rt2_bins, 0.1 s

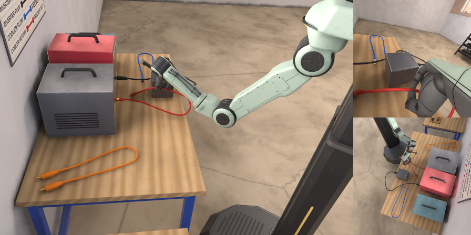R 710 -92 909, 30 -3 -95, -10 -100 0, 0, tips 23 43 129, 25 65 131, 8 54 76, -13 52 67. Base. Camera 38 995 1725, 36 -70 -61, -85 -52 8

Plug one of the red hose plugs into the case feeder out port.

0 129 128 120 128 130 131 255 128 128 128 128 128 128 128 128 128 128 128 128 128 128 128
